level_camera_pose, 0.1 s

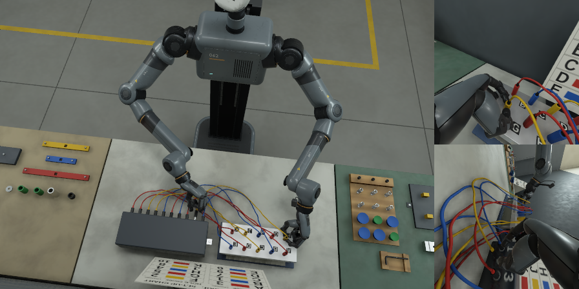R -52 1327 346, -8 69 -72, 96 -15 -25, 11, tips 17 27 124, 25 65 125, 6 44 75, -13 40 67. L 300 1295 222, -64 70 -33, -57 -14 81, 2, tips 17 -32 107, 25 -56 109, 6 -45 64, -14 -43 56. Base. Camera 1394, 2 90 44, 100 -3 0
R487832336492569428596485475011t500500500i500500500m500500500r500500500 L575824305436570467443486581002t500500500i500500500m500500500r500500500 B500500500

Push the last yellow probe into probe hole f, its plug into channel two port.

R487835336490570429595486473011i501500500 L575827305436570468443485581000t504478488i498520485r500501500
